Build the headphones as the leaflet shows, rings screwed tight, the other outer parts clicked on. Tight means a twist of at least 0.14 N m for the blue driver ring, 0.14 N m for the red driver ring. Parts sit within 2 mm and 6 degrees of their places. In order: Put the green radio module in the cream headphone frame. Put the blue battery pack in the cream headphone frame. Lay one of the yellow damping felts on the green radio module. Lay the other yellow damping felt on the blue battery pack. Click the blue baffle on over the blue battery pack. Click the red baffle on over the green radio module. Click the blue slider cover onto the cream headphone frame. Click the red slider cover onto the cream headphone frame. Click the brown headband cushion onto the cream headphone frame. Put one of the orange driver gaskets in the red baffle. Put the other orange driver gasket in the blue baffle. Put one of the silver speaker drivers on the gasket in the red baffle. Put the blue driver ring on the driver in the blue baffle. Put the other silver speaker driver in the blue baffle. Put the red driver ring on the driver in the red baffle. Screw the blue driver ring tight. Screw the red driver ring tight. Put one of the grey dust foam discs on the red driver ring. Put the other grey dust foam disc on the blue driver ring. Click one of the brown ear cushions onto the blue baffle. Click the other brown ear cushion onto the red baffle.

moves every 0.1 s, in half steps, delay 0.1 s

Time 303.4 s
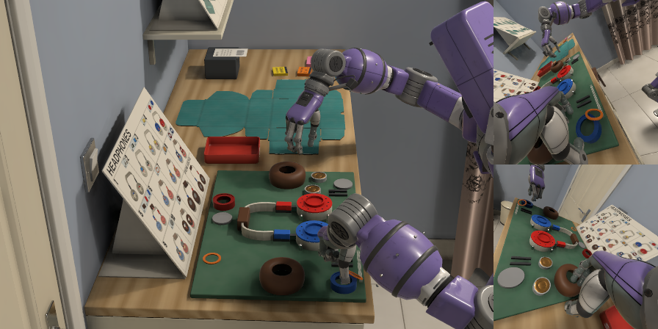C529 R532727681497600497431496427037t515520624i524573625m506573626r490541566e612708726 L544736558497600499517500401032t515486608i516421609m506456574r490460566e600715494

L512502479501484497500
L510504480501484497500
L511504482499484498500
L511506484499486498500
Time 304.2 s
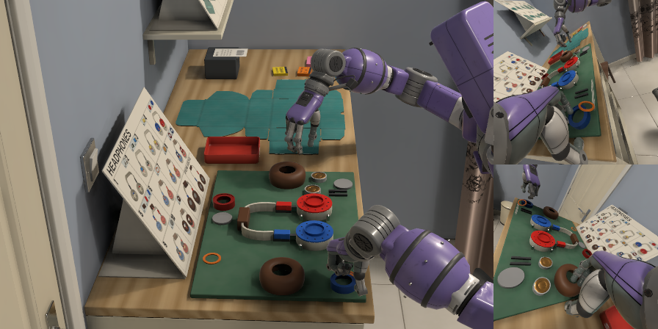C529 R532727681497600497431496427037t515520624i524573625m506573626r490541566e612708726 L548739551499600500537500407032t515486608i516421609m506456574r490460566e611713488

L504508494501492497500
L503506495501494497500
L501504497500496500500
hold
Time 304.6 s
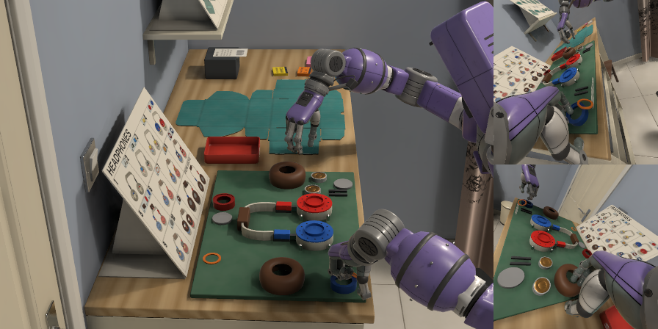C529 R532727681497600497431496427037t515520624i524573625m506573626r490541566e612708726 L549740550500600500542500409032t515486608i516421609m506456574r490460566e614712487

hold
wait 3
L502504499
L502508499
L500512500
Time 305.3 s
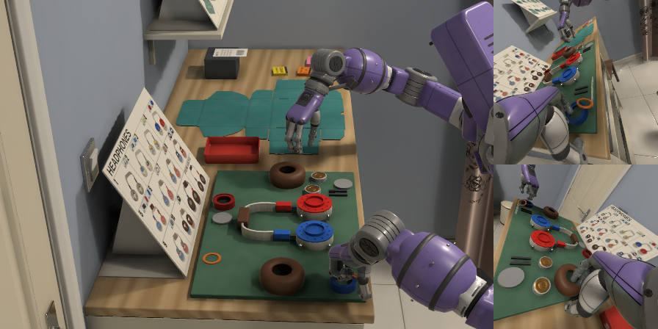C529 R532727681497600497431496427037t515520624i524573625m506573626r490541566e612708726 L549741550500600500542500409032t515486608i516421609m506456574r490460566e615712487

L500512500
L500512500
L500512500
L502514499
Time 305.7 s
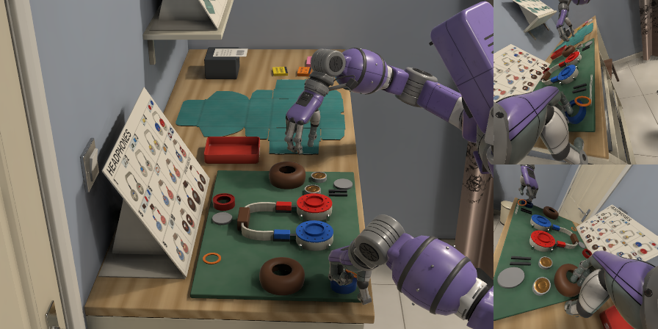C529 R532727681497600497431496427037t515520624i524573625m506573626r490540566e612708726 L549743550500600500543500410032t515486608i516421609m506456574r490460566e615712486

L502512499
L500510500
L501508502
hold
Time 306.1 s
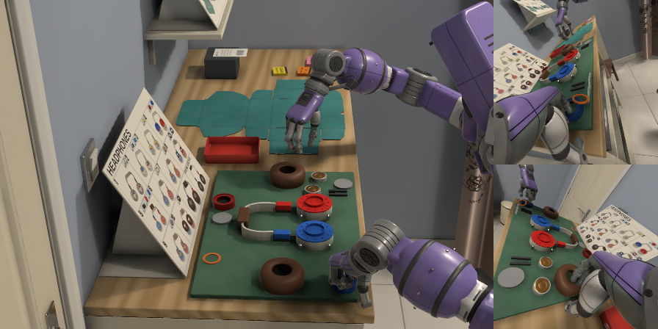C529 R532727681497600497431496427037t515520624i524573625m506573626r490541566e612708726 L549746550500600500542500409032t515486608i516421609m506456574r490460566e616713486

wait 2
L497500499
L496500499
L492500501
L490500501
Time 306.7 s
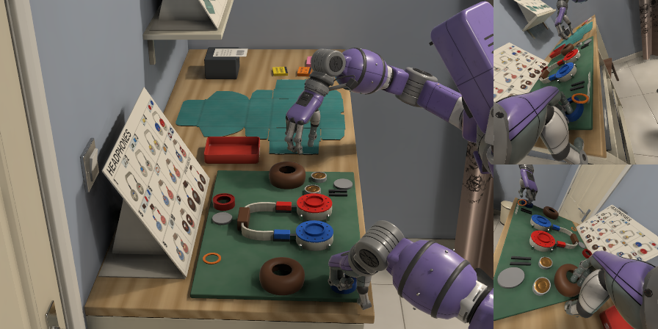C529 R532727681497600497431496427037t515520624i524573625m506573626r490541566e612708726 L549746550500600500543500409032t515486608i516421609m506456574r490460566e616713486

L490500501
L489498499
L489498499
L488498502
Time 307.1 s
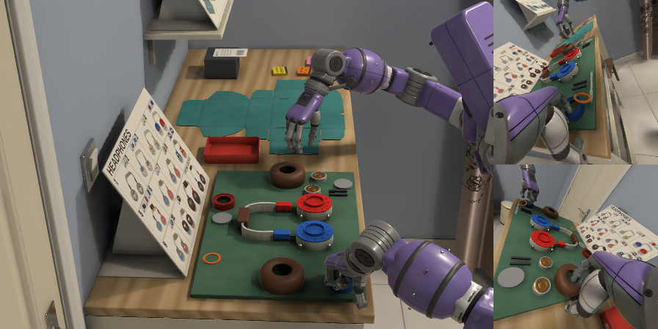C529 R532727681497600497431496427037t515520624i524573625m506573626r490541566e612708726 L547746550500600500542500409032t515486608i516421609m506456574r490460566e614714487

L488500502e489496504
L488500502
L487500500
L485502501
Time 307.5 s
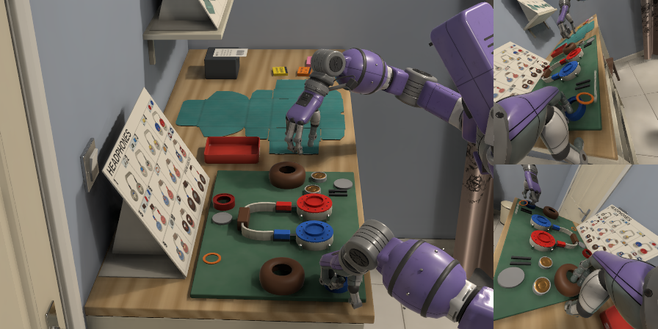C529 R532728681497600497431496427037t515520624i524573625m506573626r490541566e612709726 L544746550500600500542500409032t515486608i516421609m506456574r490460566e612714488

L487502500
L487502500
L489500499
L489500499
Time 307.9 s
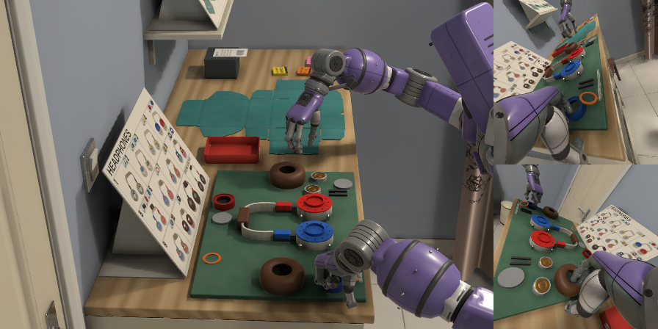C529 R532727681497600497431496427037t515520624i524573625m506573626r490541566e612709726 L542746551500600500542500409032t515486608i516421609m506456574r490460566e609714489

hold
L496500501
hold
L498500501
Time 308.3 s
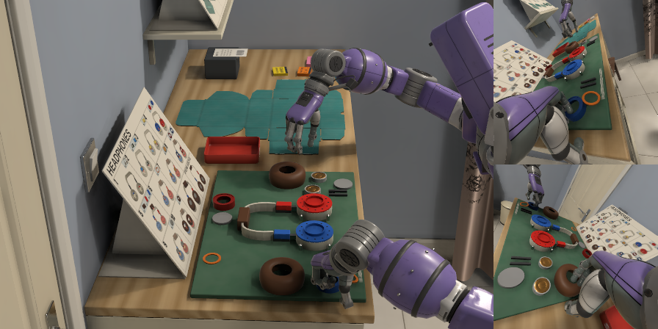C529 R532727681497600497431496427037t515520624i524573625m506573626r490541566e612709726 L540746551500600500542500409032t515486608i516421609m506456574r490460566e608715489

hold
hold
hold
Li499500501
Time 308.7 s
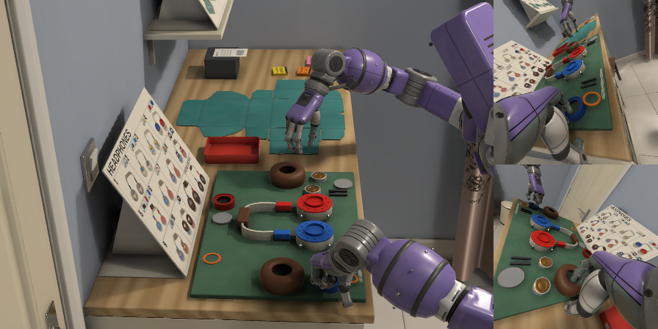C529 R532727681497600497431496427037t515520624i524573625m506573626r490541566e612709726 L540745551500600500542500409032t515486608i516421609m506456574r490460566e608715490

L496500499
L493502498
L491502497
L491502497
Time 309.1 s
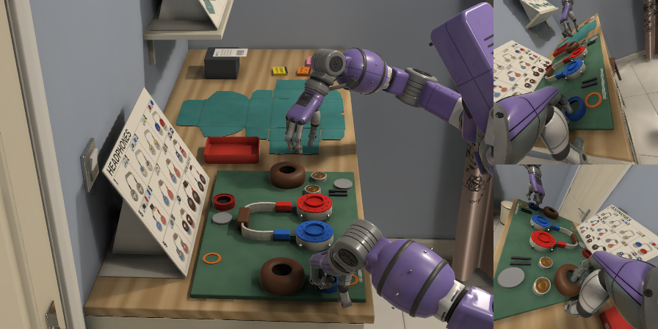C529 R532727681497600497431496427037t515520624i524573625m506573626r490541566e612709726 L539745551500600500542500409032t515486608i515421610m506456574r490460566e607715490

L491500497
L493500498i500500499
hold
hold
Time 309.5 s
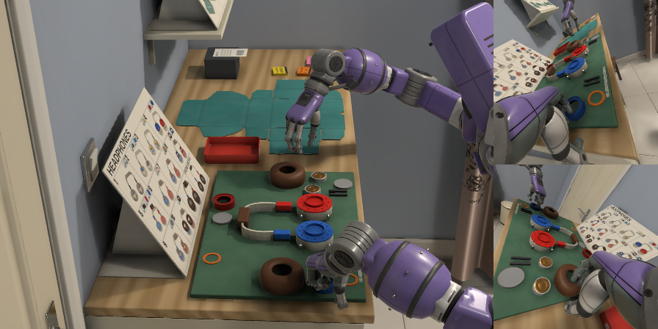C529 R532727681497600497431496427037t515520624i524573625m506573626r490541566e612709726 L538746550500600500542500409032t515486608i515421609m506456574r490460566e606715490

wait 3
L500494500
L502488499
L504482499
L504482499
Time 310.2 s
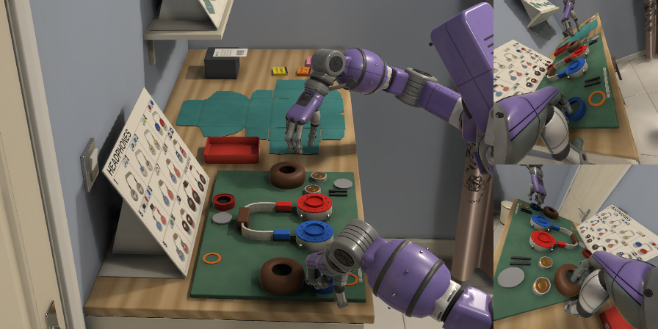C529 R532727681497600497431496427037t515520624i524573625m506573626r490541566e612709726 L538745550500600500542500409032t515486608i516421609m506456574r490460566e606715490

hold
hold
hold
L506498506t501494499i501505499
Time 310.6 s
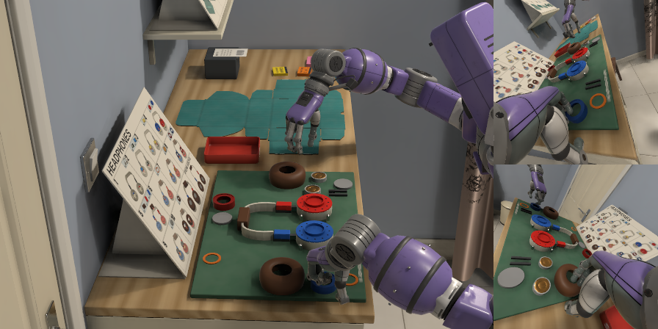C529 R532727681497600497431496427037t515520624i524573625m506573626r490541566e612709726 L538742550500600500542500409032t515486608i516421609m506456574r490460566e606714490

L514496510t502488499i502511499
L520496515i502511499
L523496518t501492499i501511500
L527496518t501494499i500505500
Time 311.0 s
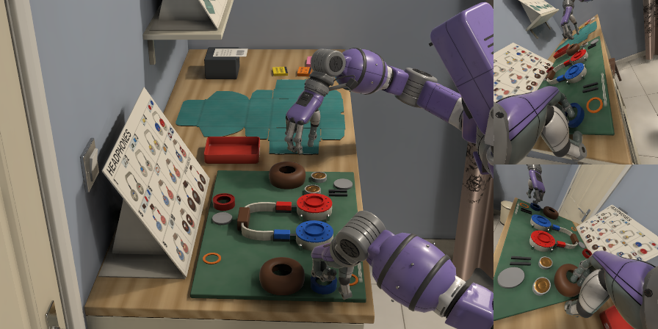C529 R532727681497600497431496427037t515520624i524573625m506573626r490541566e612709726 L541742552500600500543500409017t517475607i517431608m506456574r490460566e607714490

L530498520i500504500
L530504521t500496500i500502500
L527508523t499504500i500504499m500500499
L522514520t500502500i500501500m499500500
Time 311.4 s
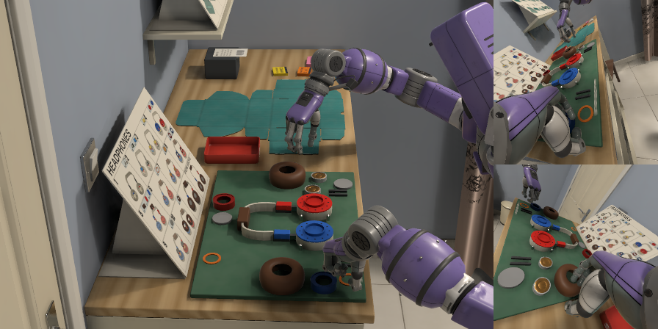C529 R532727681497600497431496427037t515520624i524573625m506573626r490541566e612709726 L547742556500600500543500410008t517470606i518436608m506456574r490460566e609713489

L516518518i500501500m499500500
L510518511t501496499i501503499m500500499r500500499
L504516505t500499500i500499500m501500500r500500501
Lt500499500i500501500r500501500
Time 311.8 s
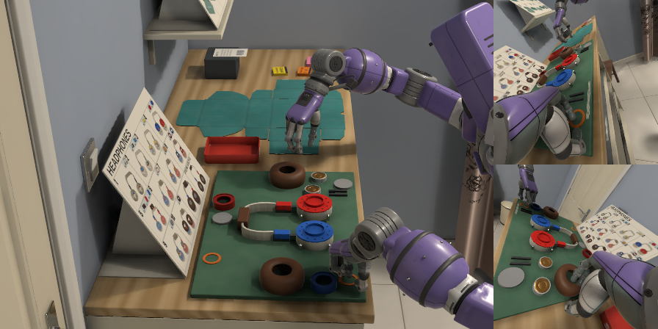C529 R532727681497600497431496427037t515520624i524573625m506573626r490541566e612709726 L550745559500600500543500409008t518471606i518439607m506457573r490460566e611714488

L500504500t500499501i499498501m500500501r500500501
hold
Lt500499500i500499500
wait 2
L501502502
L501504502
L501506502
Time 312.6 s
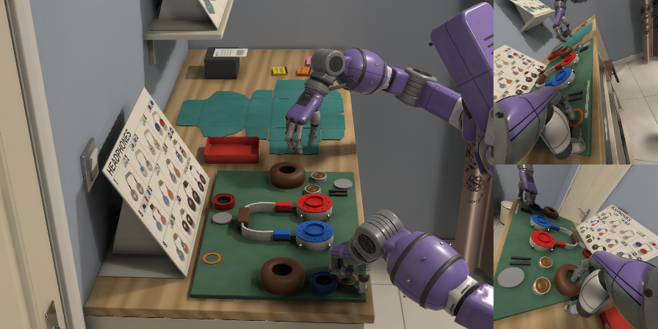C529 R532727681497600497431496427037t515520624i524573625m506573626r490540566e612709726 L550746559500600500543500409008t517469606i518437608m506457574r490460567e611714488

L501506502
hold
hold
hold
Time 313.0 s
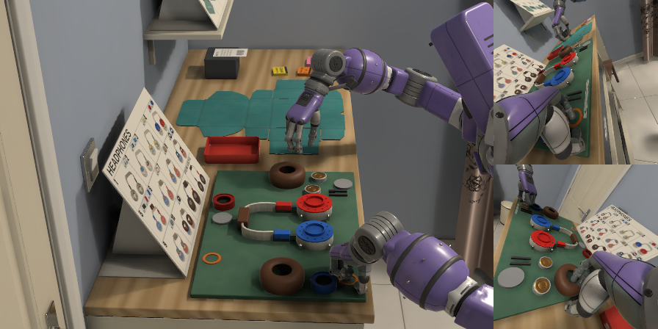C529 R532727681497600497431496427037t515520624i524573625m506573626r490541566e612709726 L550747560500600500542500409008t517469606i518437608m506457574r490460567e611714488

hold
L498502501
L498504501
L500504500
hold
L500504500
hold
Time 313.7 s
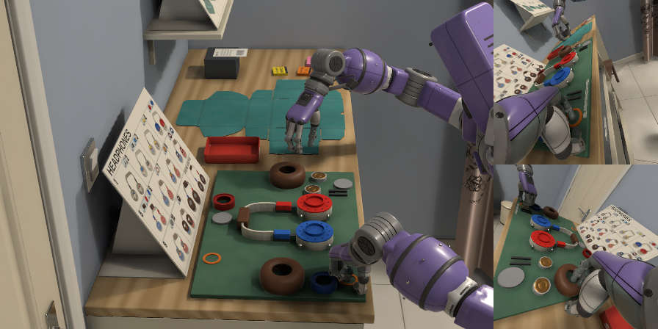C529 R532727681497600497431496427037t515520624i524573625m506573626r490540566e612709726 L550748560500600500543500409008t517469606i518437607m506457574r490460567e611715488

L500502500
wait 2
Lt500495500i500504501
hold
Li500505500
Lt500498500i501505500
